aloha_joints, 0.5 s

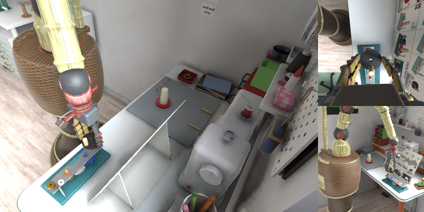R joints 34 13 44 100 2 23 -122, 420 -256 883, 1 1 -100, 100 -6 1, 71. Torso joints 287. Base. Camera 821 -559 1542, -29 64 -71, 87 49 8
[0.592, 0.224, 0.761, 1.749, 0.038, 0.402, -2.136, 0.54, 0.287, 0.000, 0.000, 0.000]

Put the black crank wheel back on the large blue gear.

[0.663, 0.316, 0.781, 1.679, 0.009, 0.357, -2.180, 0.47, 0.287, 0.000, 0.000, 0.000]
